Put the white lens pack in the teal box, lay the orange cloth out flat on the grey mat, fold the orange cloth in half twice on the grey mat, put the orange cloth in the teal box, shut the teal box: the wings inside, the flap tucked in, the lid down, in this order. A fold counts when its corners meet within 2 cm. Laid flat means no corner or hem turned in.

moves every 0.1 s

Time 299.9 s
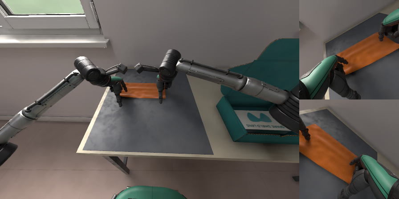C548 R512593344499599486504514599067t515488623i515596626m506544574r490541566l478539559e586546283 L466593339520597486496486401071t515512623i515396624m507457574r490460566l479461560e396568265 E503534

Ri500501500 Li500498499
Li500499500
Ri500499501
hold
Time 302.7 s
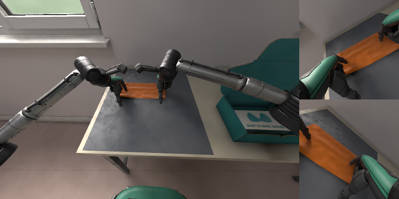C548 R512593343499599486504514599067t515488623i515597626m506544574r490541566l478539559e586546283 L466593339520597486496486401071t515512623i515394624m507457574r490460566l479461560e396568265 E503534

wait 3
Ri500499500
hold
Ri500500499
Ri500501500
hold
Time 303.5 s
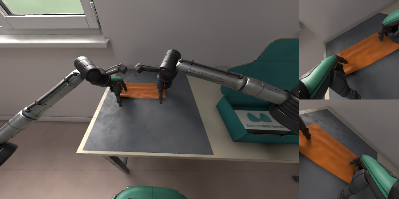C548 R512593343499599486504514599067t515488623i515597626m506544574r490541566l478539559e586546283 L466593339520597486496486401071t515512623i515394624m507457574r490460566l479461560e396568265 E503534

hold
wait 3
Ri500502499
hold
Ri500503499
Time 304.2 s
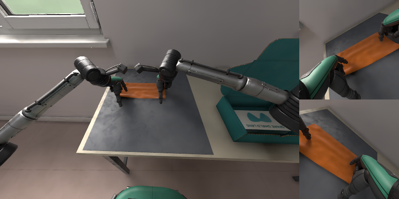C548 R512593343499599486504514599067t515488623i515597626m506544574r490541566l478539559e586546283 L466593339520597486496486401071t515512623i515394624m507457574r490460566l479461560e396568265 E503534

hold
hold
Ri500501500
hold
Ri500499500
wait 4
Ri500499501
Ri500498501
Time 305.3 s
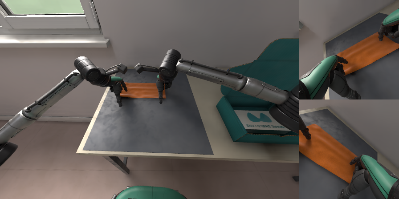C548 R512593343499599486504514599068t515488623i515598625m506544574r490541566l478539559e586546283 L466593339520597486496486401071t515512623i515394624m507457574r490460566l479461560e396568265 E503534

hold
Ri501498500
Ri501499500
hold
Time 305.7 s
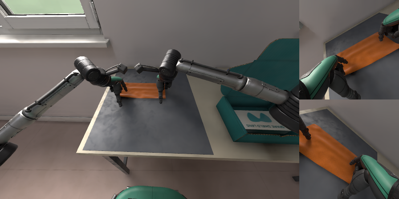C548 R512593343499599486504514599067t515488623i516597626m506544574r490541566l478539559e586546283 L466593339520597486496486401071t515512623i515394624m507457574r490460566l479461560e396568265 E503534

hold
hold
hold
Ri500499500
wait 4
R499496496 L499495499t500490502i500510502
R499491493500499500500i499498501 L499489499500501500500t500484502i500515502
R499483495501496500500i499502500 L499481501501504500500t500483501i500516501
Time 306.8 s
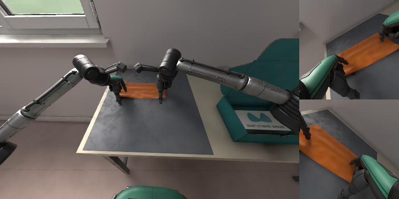C548 R512591342499599486503514599067t515488623i516597626m506544574r490541566l478539559e587545283 L466591339520597486495486401059t515504624i515403625m507457574r490460566l479461560e396567265 E503534

R498477499502492499500i499507498 L499476504502508501500t500488500i500512500
R494475502502488500500i500508498 L498477509502513502500t500489500i500511500
R491477503502485500500i500507498 L497480512503515502500t500492500i500512500
R491487501502484501500 L497484512503516501500t500493500i500505500
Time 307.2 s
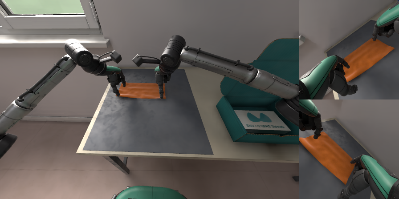C548 R510581343502599489487511598071t515488623i515605624m506544574r490541566l478539559e587542283 L465581342515598486479489403036t515489624i515419626m507457574r490460566l479461560e397564269 E503534

R491496499502483501500 L497488511503516500500i500505500
R492500499501483501500e503499499 L498491511503516500500t500497500
R492500500501484501500 L498491511503516500500t500497500
R492500501501484502500 L498492509502516500500t500499500i500502500
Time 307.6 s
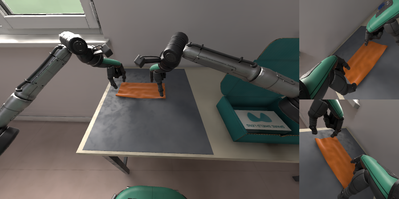C548 R506580342503600492462509592072t515488623i515606624m506544574r490541566l478539559e588541283 L464577347511598487455493411029t515484624i515424626m507457574r490460566l479461560e398561272 E503534

R492500501501484502500 L498492509503516500500t501492499i501510498m500500499r500500499l500500498
R492499500501484501500 L498494509503517500500t500499500i500502500m500500501r500500501l500501500
R492498499501484501500 L497495509503517500500i500498500
R492499499501484501500 L497495509503516501500i499494501r500500501
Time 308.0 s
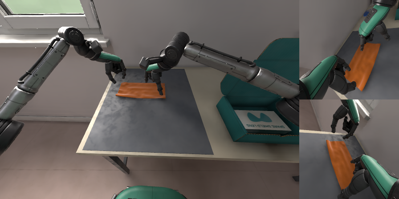C548 R503580343503600494441507580072t515488623i515606624m506544574r490541566l478539559e588542283 L462574351508599488434496425024t515481624i516427625m507457574r490460566l478461559e401560275 E503534

R491500499501484501500 L498495509503516501500t500501500
R491500499501484502500 L498496509502516500500
R491500500501484502500 L498497509502516500500
R491501500501484501500 L498497510503516500500
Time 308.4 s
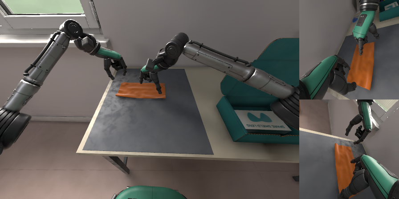C548 R499580342503600496423505563072t515488623i515606624m506544574r490541566l478539559e586544283 L461572356505599490418498443027t515482624i515424626m507457575r490460567l478462560e405558279 E503534

R491501500501484501500 L498497510503516500500
R491500500501483501500e491500503 L498496509503516500500
R491500500501483501500 L498497508503516501500
R491500500501484501500 L498498509503516501500
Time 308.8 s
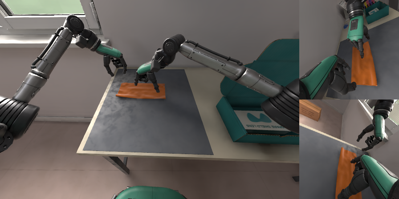C548 R494581343502600498409503542072t515488623i515606624m506544574r490541566l478539559e582545285 L460572360502600494406500465027t515482624i515424626m507457575r490460567l478462560e411554284 E503534

R492501500500484501500 L498499509502516500500
R492501501501484501500 L497498509502516500500
R492501501501484501500 L498498509503516501500
R492501500501486501500 L498498508503514501500
